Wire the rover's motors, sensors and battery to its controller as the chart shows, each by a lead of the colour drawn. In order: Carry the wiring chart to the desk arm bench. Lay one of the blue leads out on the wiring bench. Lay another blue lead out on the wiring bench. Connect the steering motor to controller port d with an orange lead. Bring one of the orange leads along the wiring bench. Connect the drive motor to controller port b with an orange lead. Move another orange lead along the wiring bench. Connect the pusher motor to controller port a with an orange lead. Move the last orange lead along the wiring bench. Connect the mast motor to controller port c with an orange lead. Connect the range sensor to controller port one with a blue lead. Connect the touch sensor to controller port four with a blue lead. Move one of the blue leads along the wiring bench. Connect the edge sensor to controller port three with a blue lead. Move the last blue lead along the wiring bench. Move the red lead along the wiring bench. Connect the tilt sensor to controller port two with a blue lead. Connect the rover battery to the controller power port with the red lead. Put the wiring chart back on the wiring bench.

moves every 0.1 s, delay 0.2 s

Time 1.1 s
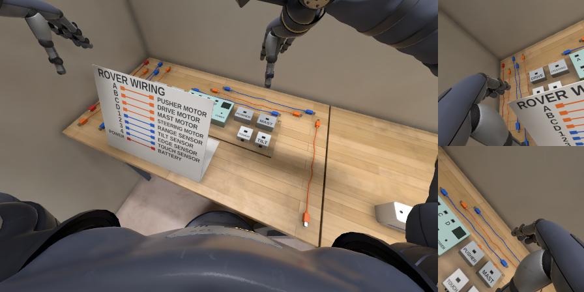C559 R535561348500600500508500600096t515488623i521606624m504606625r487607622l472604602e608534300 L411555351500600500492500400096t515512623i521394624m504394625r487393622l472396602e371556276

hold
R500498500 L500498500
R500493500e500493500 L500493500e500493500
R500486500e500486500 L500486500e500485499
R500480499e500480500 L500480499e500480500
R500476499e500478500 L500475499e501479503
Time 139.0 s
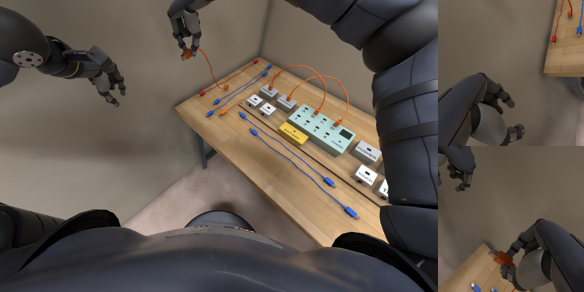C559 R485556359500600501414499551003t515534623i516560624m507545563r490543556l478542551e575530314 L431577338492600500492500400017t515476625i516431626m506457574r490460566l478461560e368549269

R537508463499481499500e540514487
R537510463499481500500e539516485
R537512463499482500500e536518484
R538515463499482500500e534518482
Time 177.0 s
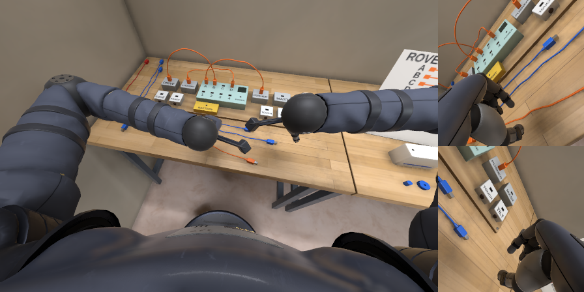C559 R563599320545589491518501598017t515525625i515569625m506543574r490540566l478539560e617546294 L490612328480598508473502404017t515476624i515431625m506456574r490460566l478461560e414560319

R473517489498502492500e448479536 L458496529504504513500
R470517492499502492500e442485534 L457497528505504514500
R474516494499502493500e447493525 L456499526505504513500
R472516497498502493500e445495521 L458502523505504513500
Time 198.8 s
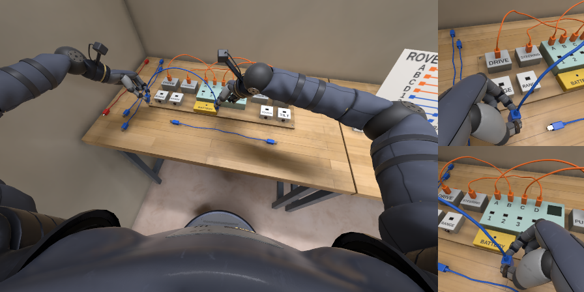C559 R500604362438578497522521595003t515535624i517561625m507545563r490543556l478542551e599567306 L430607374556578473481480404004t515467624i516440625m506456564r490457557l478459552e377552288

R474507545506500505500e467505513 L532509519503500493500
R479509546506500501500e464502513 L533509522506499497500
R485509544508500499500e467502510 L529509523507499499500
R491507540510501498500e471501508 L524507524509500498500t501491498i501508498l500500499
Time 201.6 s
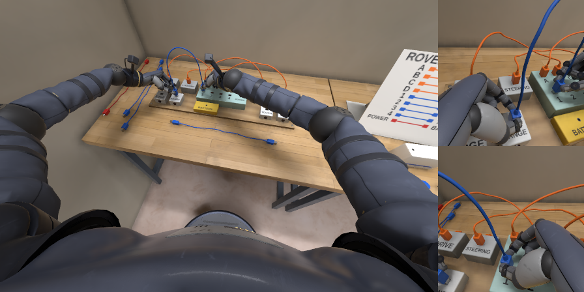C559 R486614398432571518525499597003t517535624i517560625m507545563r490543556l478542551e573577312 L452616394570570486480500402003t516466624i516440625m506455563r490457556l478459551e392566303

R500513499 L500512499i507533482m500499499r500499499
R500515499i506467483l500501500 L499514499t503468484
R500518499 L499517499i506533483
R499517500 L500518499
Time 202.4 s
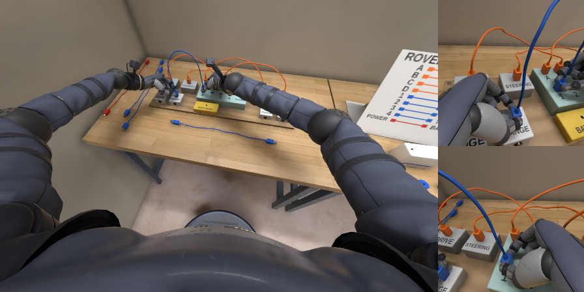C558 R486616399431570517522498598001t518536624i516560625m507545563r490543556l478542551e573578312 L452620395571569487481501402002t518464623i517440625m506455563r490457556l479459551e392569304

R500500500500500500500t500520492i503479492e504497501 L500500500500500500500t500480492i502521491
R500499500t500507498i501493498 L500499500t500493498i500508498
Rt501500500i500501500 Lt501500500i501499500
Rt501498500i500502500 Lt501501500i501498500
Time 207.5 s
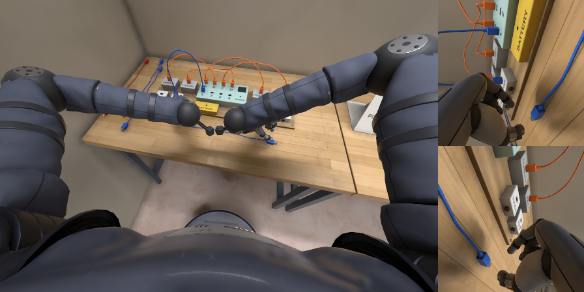C559 R553620336567571480528500596017t515524624i515569625m506544574r490540565l479538559e580540314 L458620360432571518475501403017t515476625i515431625m507457574r490460566l479461560e410555317

hold
R501513500t500501500i500498500 L499513500t500496499i500502500
R501525500t500506499i501494499m500500499r500501499l500501499 L497525500499499500500t501492498i501506499m500500499r500500499l500500499
R499527500t500501500i500499500m500499500r500501501l500501500 L498527500t500497500i500501500m499500500r499500500l501500500
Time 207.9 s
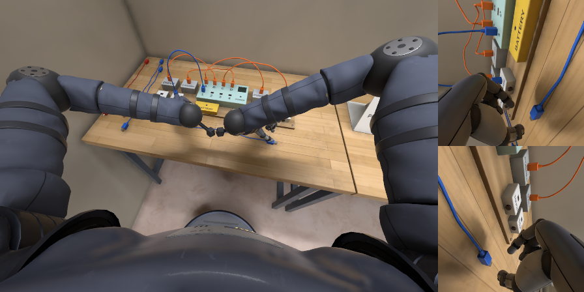C559 R553620336568571480528500596017t515524624i515569625m506544574r490540565l479538559e580541315 L458620360432571518475500403017t515476625i515431625m507457574r490460566l479461560e410555318

R498521500t500504500i500496499m500500499r500501500 L501521500t500496499i500504499m500500499r500500499l500500499
R499512500t499500501i499500501m500500501r500500501 L502512499t499502501i499500501m500500501r500500501l500500501
Rt500501500i500498500 L501504499t500498500i500503500m500499500r501500500l500501500
Rt500506499i500493499m500500499r500500498l501500499 Lt500502500i500499500m500499501l500500501
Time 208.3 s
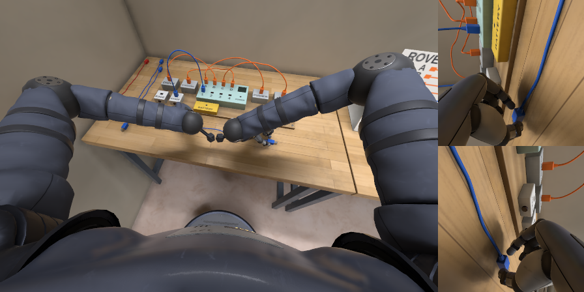C559 R553630336568571480528500596012t515527624i516565625m506543574r490541566l478539559e578548315 L458631359432571516476499403010t515471624i515434625m506457574r490460566l479461559e412561318

Rt500504500i500495500m500501500r500499500l500500501 Lt500497500i500504500
Rt500503500i500496500r500500501 Lt500496500i500504500r499500500
Rt500499500i500501500m500500501r500500501 Li500505500
Rt500504499i500496498m500500499r500500499l501500499 Lt500496500i501506500
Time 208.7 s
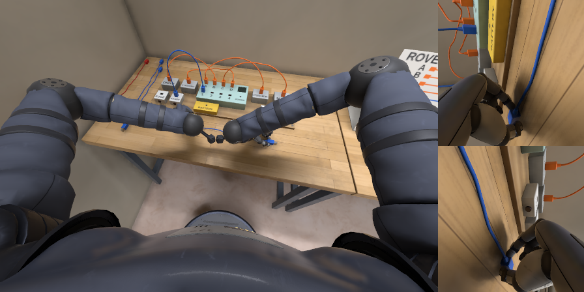C559 R553631336568571480528500596006t515531624i516560625m506544573r490540565l479539559e578549316 L458632359432571517476500403010t515470624i515435625m506456574r491460566l478461560e412562318

Rt501508498i502492497m500500497r500500497l501500497 Lt500501500i501504500
Rt501509497i502491497 Lt500497499i501505498m500500499l501500499
Rt501510497m500500497r500500497l501500497 Lt501492498i502509497m500500497r500499498l501500497
Ri501491498m500500497r500500497 Lt501488496i501511496r500500497
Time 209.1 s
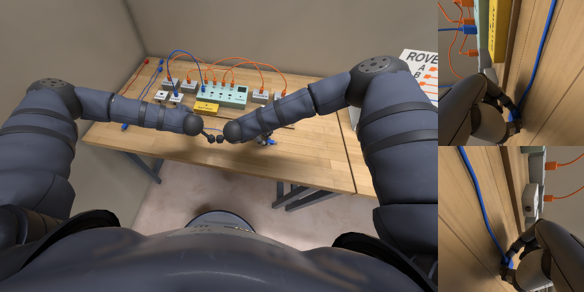C559 R553631336568571480528500596005t515532624i516559624m506544573r490540565l479539559e578549316 L458631359432571517476500403005t515467624i515439626m506456574r490460566l478461560e412562318

Ri501491497m500500497r500500497l500500498 Lt501490497i501509497m500500497r500500497l501500497
Rm500500497r500500497l500500498 Lt501492498i501508498m500500497r500500497l501500497
Lt501496499i501504499m500500497r500500497
Rm500500497r500501497l500501498 Lm500500497r500500497l500500498
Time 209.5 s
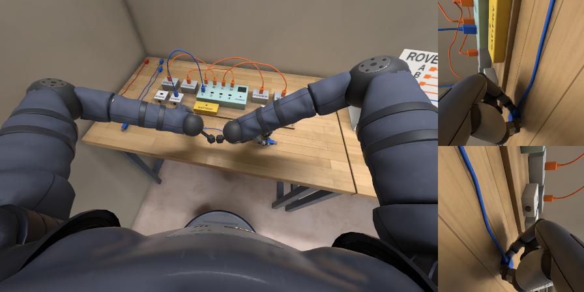C559 R553631336568571480528500596004t515532623i516559625m506544569r490540561l479540555e578549316 L458632359432571517476500403003t515466624i516440625m507456571r490460563l479461557e412562318

Lt501494498i501506498m500500497r500499498l500499498
R500498500500501501500t501511497i501490497m500500497l500501498 L500498500t500491497i501508497m500500497r500499498
R501487500500501505500t502514496i502487495m500500497r499501499 L501488500498499495500t501487496i502513496m500500497r500499498l500499498e493491498
R502476500501501510500i502486495m500501498l500501499e523478493 L502475501497499490500t500492498i501508498m500500497r500499498e486483495
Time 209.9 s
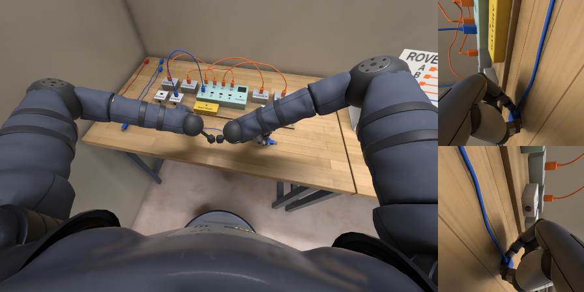C559 R553631336568571480528500596004t515532624i516559625m506544566r490541558l479540553e578549316 L458632359432571517476500403004t515467624i516440626m507456567r490460560l479460554e412562318

R504471501502501515500t501515496i502485495r500501499l500501499e533475488 L504470501496498486500t501494498i501506498
R506472501502501517500r500501499e538478484 L506471500494497484500r500499499l500499499
R507477502502502518500e539483481 L508475500493497483500r500499499
R508481502502502518500 L510479501494498483500
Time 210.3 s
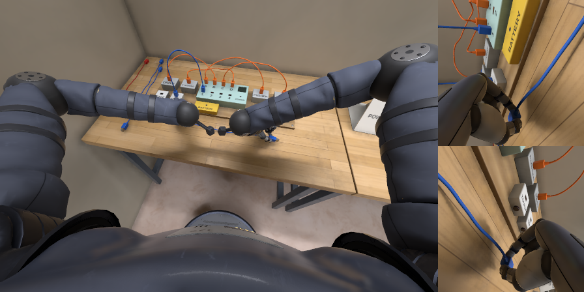C559 R553623336557580481529502596004t516533624i516559625m507545563r490541557l478542551e587542313 L459623359441580513477499403004t515467624i516440625m507455564r490459557l478459552e407556316

R508484502502501518500 L510483501494498483500
R508486502503501518500 L511485501494497483500
R508489502503502518500 L511488501494497482500
R508491502502502518500 L511490500494498482500
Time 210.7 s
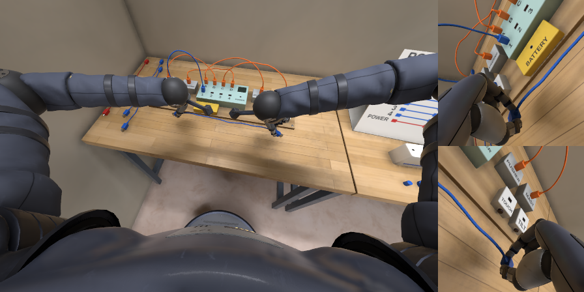C559 R555615337533593482530507595004t515533624i516559625m507545563r490542556l478542551e604536303 L464615359463593502480495402004t515467624i516440625m507455564r490458557l478458551e400553312

R508492502502501518500 L511491500494498483500t501493498i501507498
R509493502502501518500 L512492501494497483500
R509494502502502518500 L513493501494497483500
R509495503502502518500e525507468 L513493500494497483500
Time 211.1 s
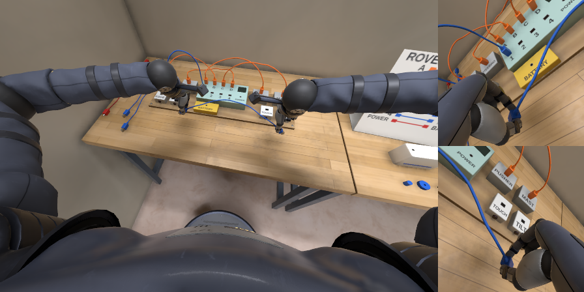C559 R558611338507599486529512595004t515533624i516559625m507545563r490542556l478542551e619538291 L470610359489599493482490402004t515467624i516440625m507456564r490458557l478458551e395554308

R509496503503502519500e521507468 L513494500493498482500
R509496503503502518500 L513495501494498482500e495503495
R508497504502501518500 L514496502494497483500
R507497505502501518500 L515496503494497483500
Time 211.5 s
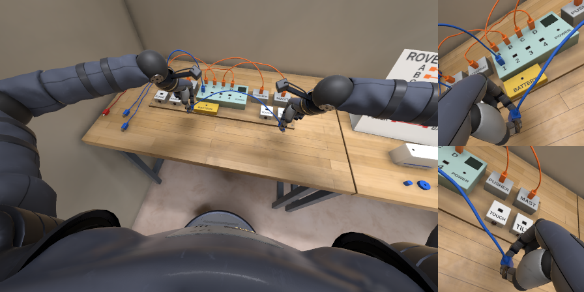C559 R561608339476596490528517595004t515533624i516559625m507545563r490542556l478542551e632542274 L478607359518597482482485403004t515467624i516440625m507456564r490458557l478458551e392556305

R507498506503502518500 L517497505494497482500
R506498507503502519500 L518497506494498482500
R504500509503501519500 L521498508495498482500
R503501513504501518500 L524500512495497483500
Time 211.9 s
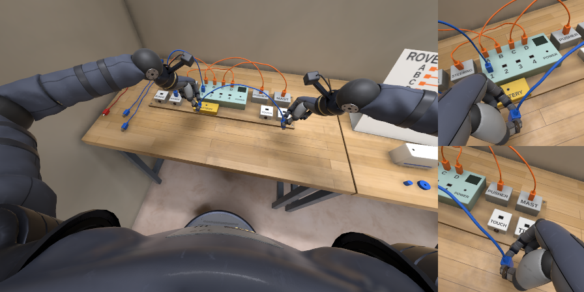C559 R563607342454588493525520595004t515533624i516559625m507545563r490542556l478542551e636545265 L484605360540588475482481403004t515467624i516440625m507456564r490458557l478458551e392559305

R498503520504501515500 L529503520496498485500
R493505526505501512500 L534505528499499487500
R488508531505501506500 L534508535502499492500
R486510533506501501500e487504530 L531510538505499496500t501491498i501509498r499499499e536509520
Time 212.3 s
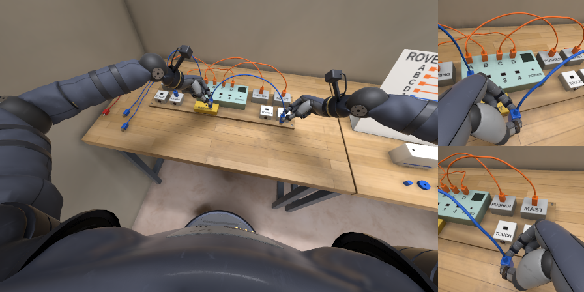C559 R563607348432574498521521595004t515533624i516559625m507545563r490542556l478542551e637549262 L496604366561573471480479404004t515467624i516440625m507456564r490458557l478458551e397565308

R488509533508500499500e486504528 L526509538509499498500t501489497i502511497e534505518
R493508531510500498500e488507522 L520508535511499498500t501488497i502513496m500499499e529507513
R498506527510501498500 L514507529510499499500t501486496i502514495e523509508
R501504522509501498500 L508505523509499499500t502485495i503516494
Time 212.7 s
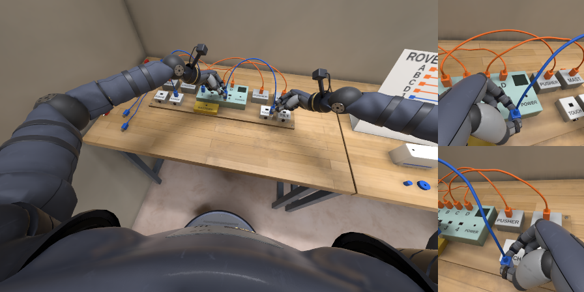C559 R557611362429570505520513597004t515533624i516559625m507545563r490542556l478542551e632552273 L510608381568569476479487403003t515466624i516440626m507456564r490457556l478458551e411570315

R502502513506500498500 L503502513507500499500i503516494
Rt503514495r500501500 L501500504t501487496i502513495
Lt501489497i501511496
Lt501494498i501506498
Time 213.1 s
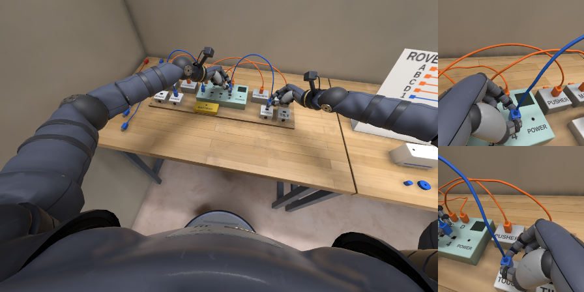C559 R557613372431571514520501598004t515533624i516559625m507545563r490542556l478542551e629555278 L514610392569570484479499402003t516466624i516440625m507455563r489457556l478458551e419573318

Li501506498
hold
Lm500501501
hold
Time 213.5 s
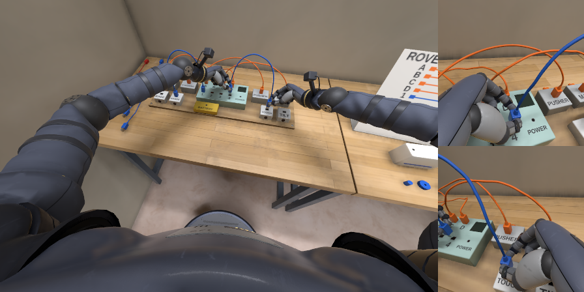C559 R557613372431571514520500598004t516533624i516559625m507545563r490543556l478542551e629555278 L514610392569570485479500402004t516466624i516440625m507455563r489457556l478458551e419573318

hold
R501502500503500500500 L500501500501498500500
R502503500505500500500 L501502499502497500500
R502503499504500500500t501514495i503485494 L501503499502498500500
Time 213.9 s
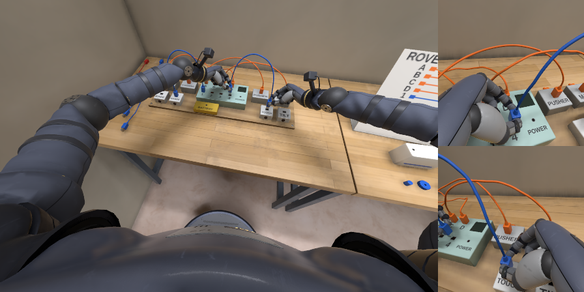C559 R557612372431571515521500598004t516533624i516559625m507545563r490543556l478542551e629555278 L514610392570570486480500402004t516466624i516439625m507456564r489457556l478458551e419573318

R500503500 L500503499
R499505500 L500505499
R499506500 L500506500
R500506500 L500506500
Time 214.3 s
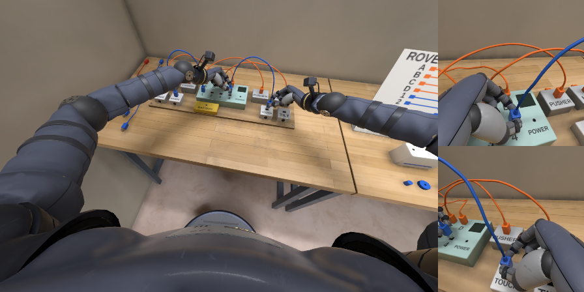C559 R558614372431570518520495598004t516533624i517558625m507545563r490543556l478542551e630559277 L514611392570571489482502402004t516466624i516439625m507456564r489457556l478458551e418574318

R500506500 L500505500
L500505500
R500503500 Lt500492498i501509498
Lt500491497i501510497
